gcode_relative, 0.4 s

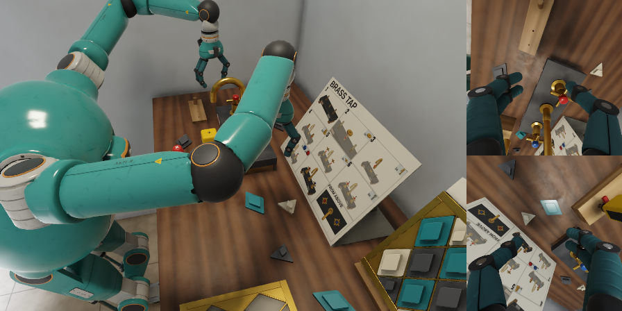R 556 -96 210, 0 0 -100, -77 64 0, 69, tips 0 -44 145, 12 43 147, -12 42 147. L 479 357 190, 0 0 -100, 94 33 0, 69, tips 0 43 146, 12 -42 147, -12 -42 147. Base. Camera 342 -656 692, 15 74 -65, 98 -21 -2

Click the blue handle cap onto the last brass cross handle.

T1 G91 G1 X0.8 Y-19.6 Z0.7 A0.1 B-0.2 C3.5 S69.6
T2 G91 G1 X0.0 Y0.0 Z0.0 A0.0 B0.0 C0.0 S68.9
